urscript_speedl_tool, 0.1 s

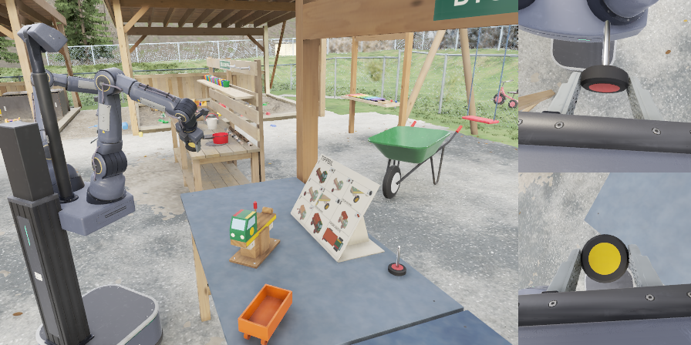R -294 378 1494, -7 76 65, 78 45 -44, 54. L -798 373 1813, -24 89 -39, -89 -3 46, 55. Base. Camera 715, -1 32 95, 100 4 0

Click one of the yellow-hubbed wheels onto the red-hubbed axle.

speedl(in_tool([0.002, -0.004, 0.003, 0.00, 0.00, 0.00]), a=5) # right
rq_move(152) # right
speedl(in_tool([-0.004, 0.004, 0.000, 0.00, 0.00, 0.00]), a=5) # left
rq_move(151) # left
set_base([-0.201, -0.275, 0.06])
